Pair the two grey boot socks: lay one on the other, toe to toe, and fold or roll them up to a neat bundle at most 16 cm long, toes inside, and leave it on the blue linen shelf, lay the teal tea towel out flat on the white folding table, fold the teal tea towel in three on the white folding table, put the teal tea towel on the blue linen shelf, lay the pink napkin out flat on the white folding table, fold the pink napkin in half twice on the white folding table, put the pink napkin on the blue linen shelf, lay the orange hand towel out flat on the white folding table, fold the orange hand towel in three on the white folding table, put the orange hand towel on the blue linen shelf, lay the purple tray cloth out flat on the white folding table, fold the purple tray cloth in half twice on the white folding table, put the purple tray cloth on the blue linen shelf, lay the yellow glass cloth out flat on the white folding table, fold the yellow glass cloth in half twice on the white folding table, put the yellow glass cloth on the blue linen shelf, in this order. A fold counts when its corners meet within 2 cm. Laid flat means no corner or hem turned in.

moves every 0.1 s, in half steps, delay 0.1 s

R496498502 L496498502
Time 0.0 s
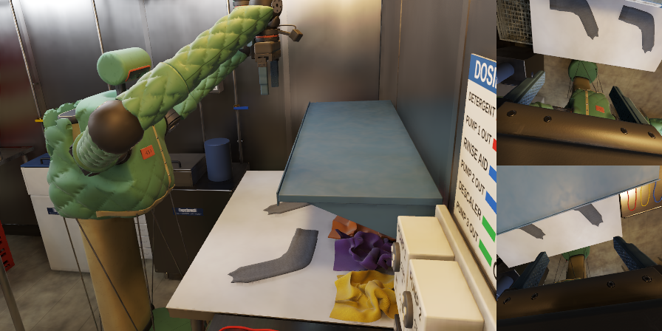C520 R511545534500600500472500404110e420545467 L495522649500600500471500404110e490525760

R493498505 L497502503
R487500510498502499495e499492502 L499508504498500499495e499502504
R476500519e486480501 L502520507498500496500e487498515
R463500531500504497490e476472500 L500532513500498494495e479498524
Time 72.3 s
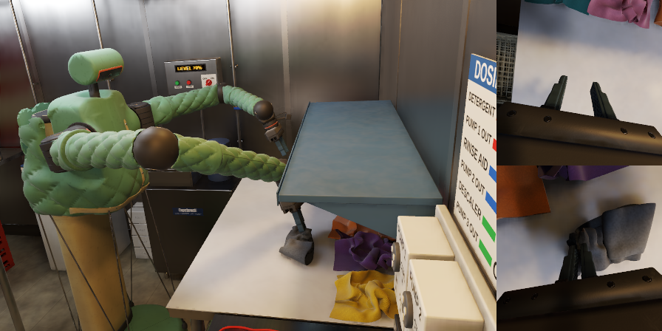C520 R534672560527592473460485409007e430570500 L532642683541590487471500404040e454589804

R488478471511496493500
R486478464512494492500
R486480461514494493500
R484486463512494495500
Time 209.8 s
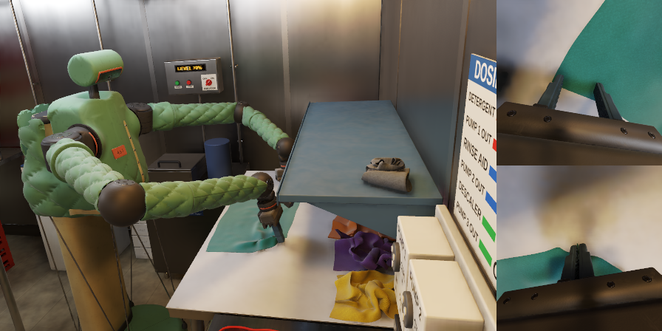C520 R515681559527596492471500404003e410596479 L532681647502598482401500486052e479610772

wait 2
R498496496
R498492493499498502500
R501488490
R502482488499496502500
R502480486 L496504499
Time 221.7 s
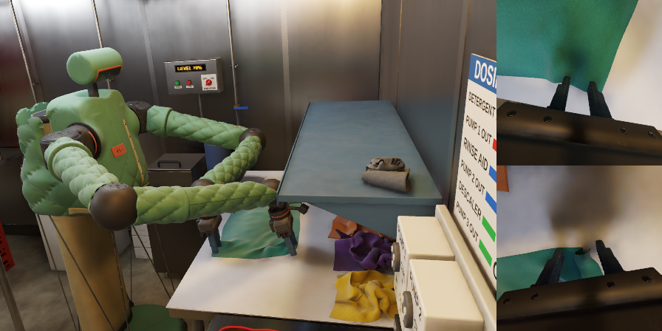C520 R524681544528596495485499401055e407596476 L458681554511599499481501402030e493621674

R497488503
R496478505500498503495
R495470506500496503500
R494468508500494503487
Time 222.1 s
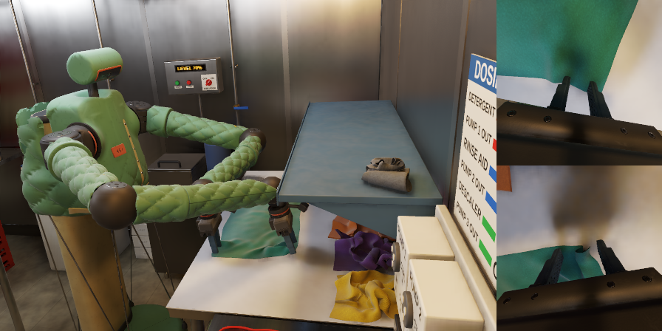C520 R524678544527596496486500401051e407595476 L458681554511599499481501402030e493621674

R496476507
R499488507502498501490
R499494510500500503500
R498496512499500504495
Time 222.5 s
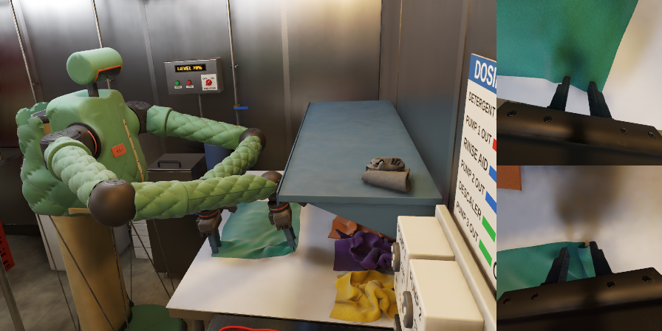C520 R523674545526597497489500401035e407593476 L458681554511599499481501402030e493621674

R498498512499500504500
R498500509500500503500
R499502504502500504500
R499504502502500504508
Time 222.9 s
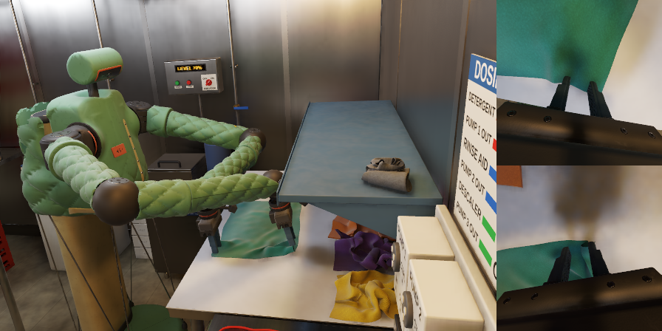C520 R523675547523597497489500401030e408593477 L458681554511599499481501402030e493621674

R498510499499500504500
R497514497499500504512
R497514497
R500510497500500500517
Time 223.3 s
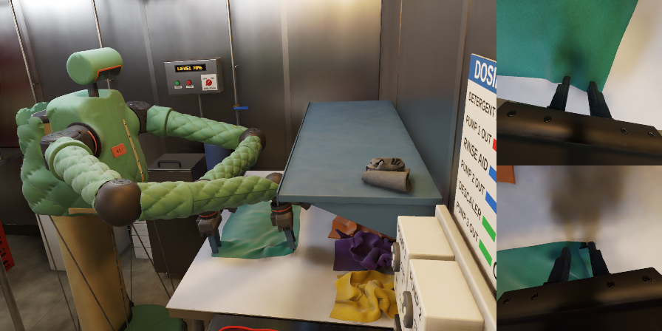C520 R523678546520598497489500401030e409594478 L458681554511599499481501402030e493621674

R501508496500500500500
R500508494500500500505
R498506496
R498502499
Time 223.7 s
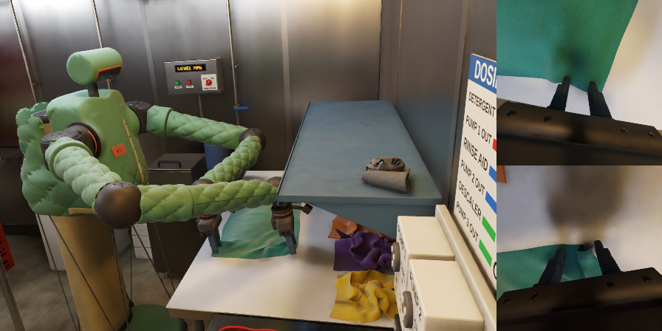C520 R523680545520598498489500401050e409596478 L458681554511599499481501402030e493621674

R499500502
hold
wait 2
R499498502
R499500502
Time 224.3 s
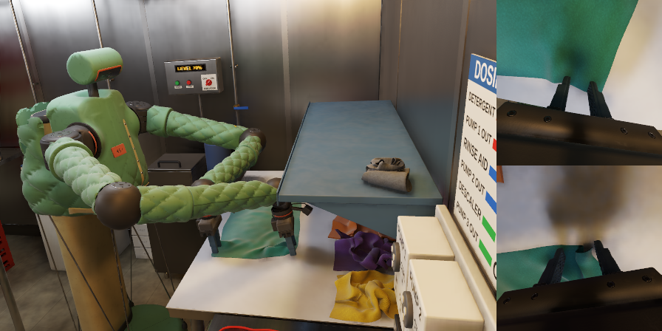C520 R523681544520598498489500401050e409596478 L458681554511599499481501402030e493621674

R499502502
R500502503
R500504503
hold
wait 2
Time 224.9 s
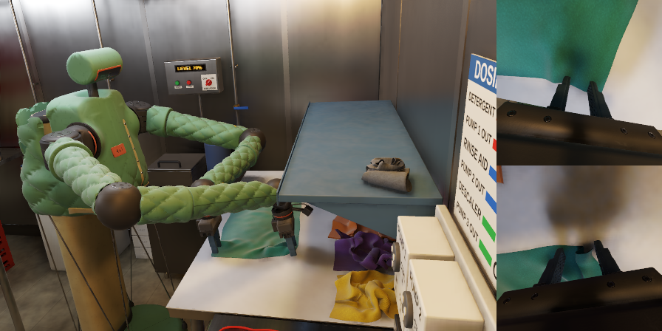C520 R524681544520598498489500401050e409597478 L458681554511599499481501402030e493621674

R499504502499500502504
R498504499
R497502497498500499507
R497504497
R497504497497500500503
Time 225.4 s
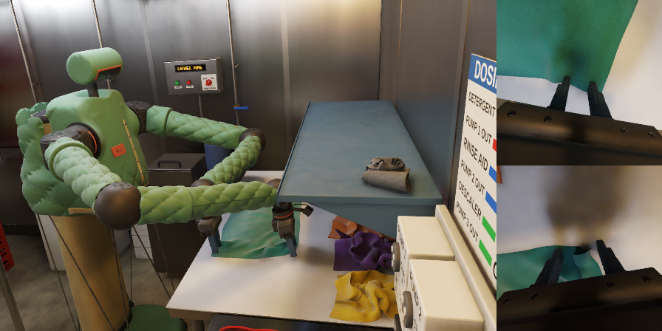C520 R524681544520598498489500401057e409597478 L458681554511599499481501402030e493621674

R497502497
R497504497499500502504
R498504496
hold
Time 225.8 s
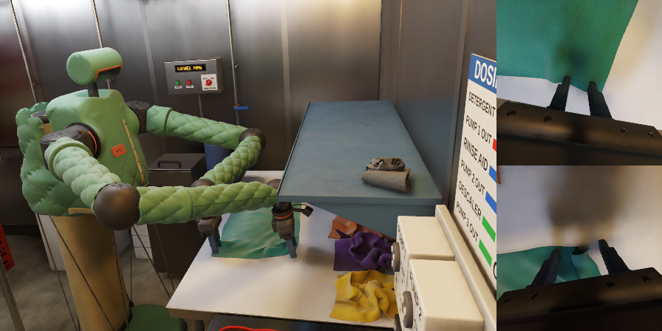C520 R524681543520598498489500401064e408597478 L458681554511599499481501402030e493621674

R497502500
hold
hold
R497488503498500499503
R498478506498500496493
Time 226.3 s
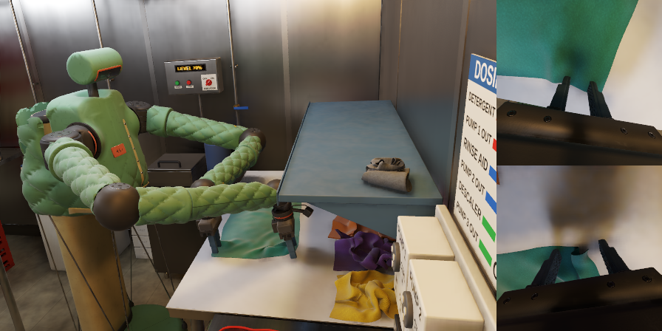C520 R523681543520598498489501401064e408597477 L458681554511599499481501402030e493621674

R498466509497500495500
R498462512497500495484
R500468513
R500484513498500499489
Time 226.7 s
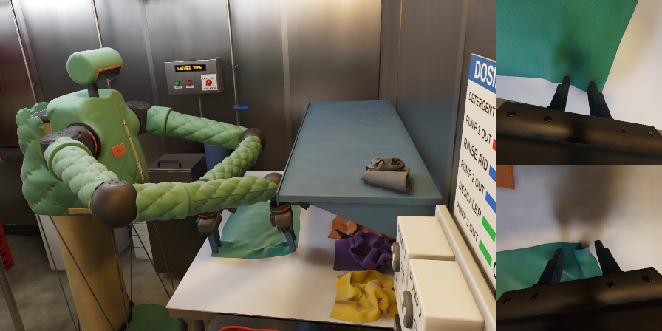C520 R523675544523597497489499401051e407594477 L458681554511599499481501402030e493621674

R501494514
R500496516500500503491
R500496516499500504500
R500498513499500504500
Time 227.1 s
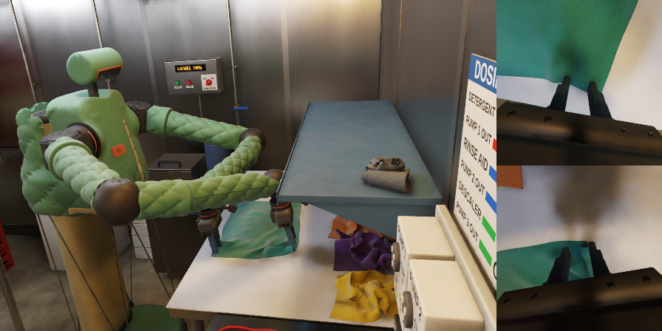C520 R524674547522597497489499401031e409594478 L458681554511599499481501402030e493621674

hold
R499500504
R499504502
R497510500
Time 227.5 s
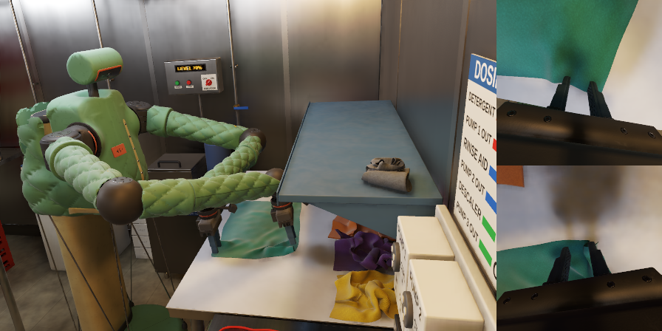C520 R524674548521598496489499401031e410594479 L458681554511599499481501402030e493621673

R499514502
R500518503
R499518502
R499516502
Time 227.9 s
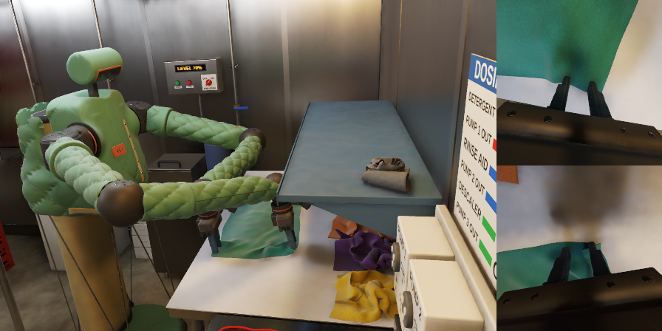C520 R524679548521598496489499401031e411595479 L458681554511599499481501402030e493621674

R497510503
R499506504
R499502504
hold
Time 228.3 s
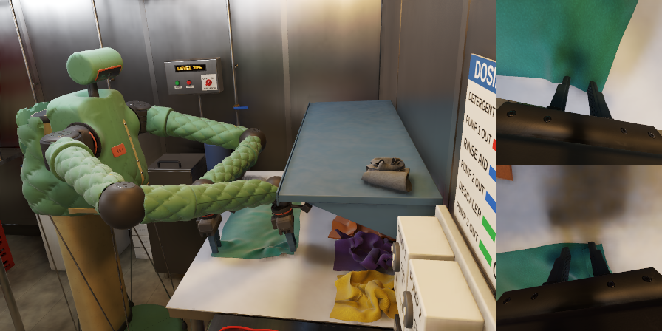C520 R524681548521598496489499401031e411597479 L458681554511599499481501402030e493621674

hold
hold
R499502502
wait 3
R500504503
hold
R497502503
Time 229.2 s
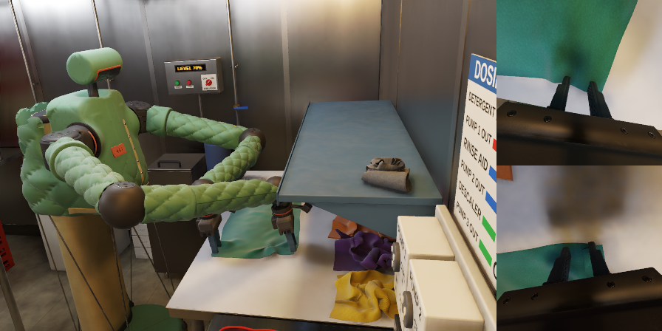C520 R524681548521598496489498401031e411597479 L458681554511599499481501402030e493621674

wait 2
R499502502502500501504
R497502500
R498502499500500500508
R497502497
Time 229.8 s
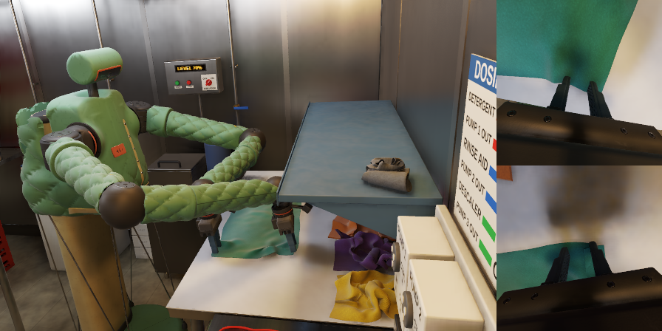C520 R524681548520598496489499401035e411597479 L458681554511599499481501402030e493621674

R497502497500500500504
R497502497
R497502497500500500504
R498504496
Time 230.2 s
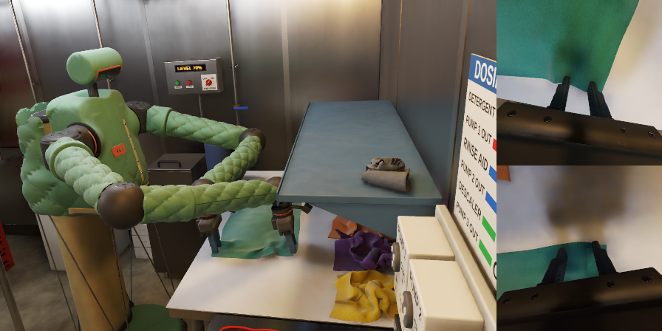C520 R524681547521598496489499401043e410597479 L458681554511599499481501402030e493621673

R498502496500500500505
R497502497
R497504497
hold
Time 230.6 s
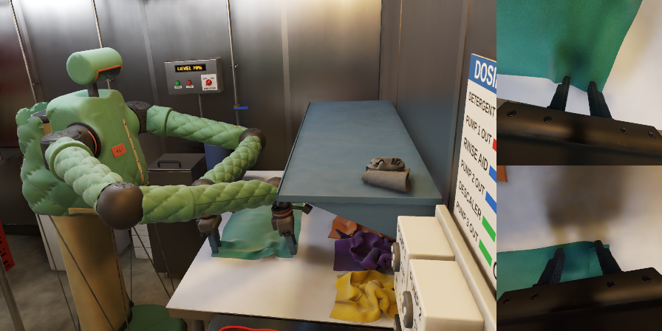C520 R524681546521598496489498401051e410597479 L458681554511599499481501402030e493621673

hold
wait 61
R496494502501500498500 L499490504
R496482502501500496500 L497478503
R495470503500500494500 L497464503
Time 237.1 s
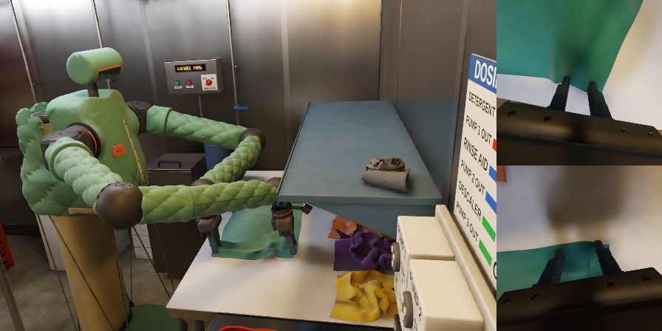C520 R524681545521598496489498401052e409597478 L458681554511599499481501402030e493621674

R490462505 L497456503
R485464505500500497500 L501452508
R483468504500500500500 L501452514500500500504
R479472503500502503500 L503454524
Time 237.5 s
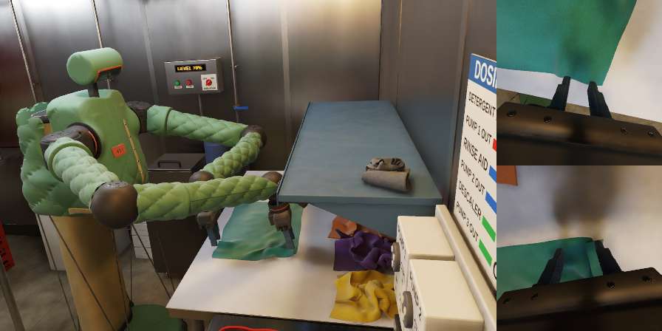C520 R522675545524597496488499401052e407594476 L458673554511599499481501402030e494617674

R473474501502502504500 L506454534500500500508e509478529
R469476500502502504500 L506450542
R466476500502502504500 L506448545498500499503
R464478499502502504500 L505450546
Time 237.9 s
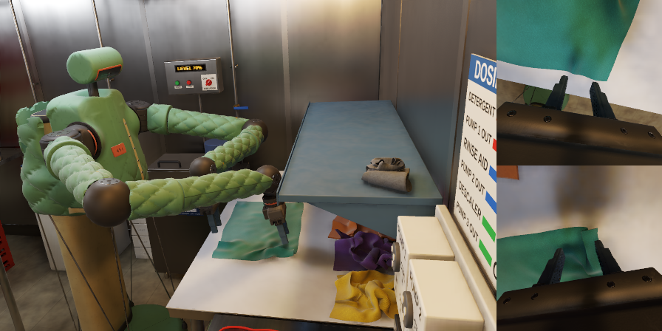C520 R517669545522598497487499401052e403592474 L460663561511599499481501402038e496611680

R467478498502502504500 L505452544499500502503
R472482499500502506500 L506458536
R476486500 L505466531
R482488500500502503500 L505476525
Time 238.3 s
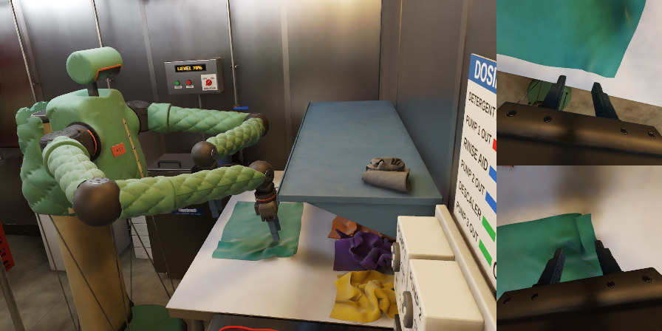C520 R510666544518598497486500401052e399590471 L461653569511599498481500402044e497607689

R486490498 L503484518
R492492501502500501500 L501492511e502496507
Re510504506 L499496504500500500505
L499496502
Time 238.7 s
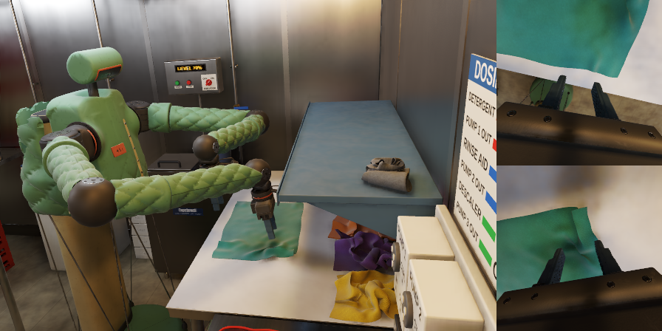C520 R507664544517598498485500401052e397590470 L462650573511599498481500402044e498605692

hold
L497500503500500500497
hold
hold
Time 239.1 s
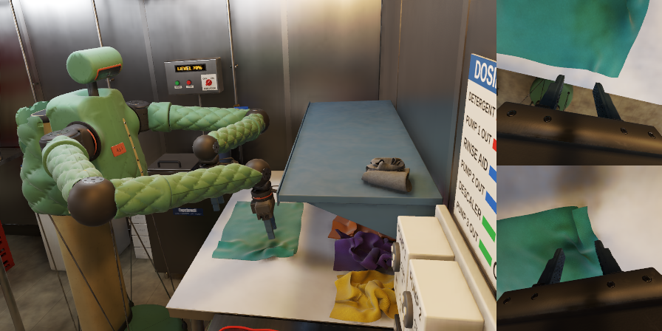C520 R507664544517599498485501401052e397589470 L462650573511599498481500402049e498604692

hold
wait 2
L500496506
L499498507
hold
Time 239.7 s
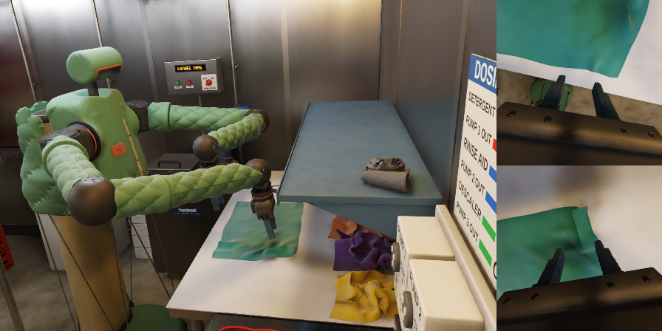C520 R507664544517599498485501401052e397589470 L462650573511599498481500402046e498604693

hold
L499496502
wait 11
R498502506499500502492e512518508 L498498514
R495506509499500502475 L498496527
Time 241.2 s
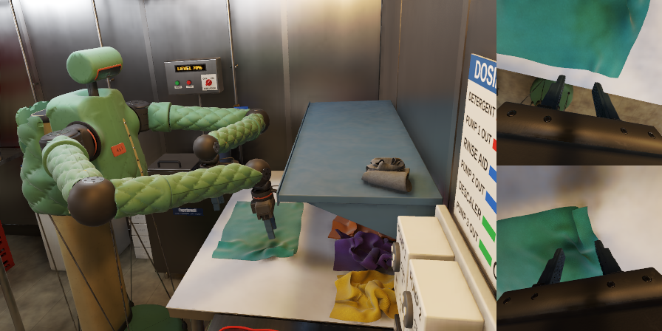C520 R507664544517599498485501401052e397589470 L462650573511599498481500402046e498604693

R493512515499500504500 L497496540500498503500
R493514518500500506481 L498494548
R491526516500500506500 L498500551
R490528512500502506497 L500498550500500503500
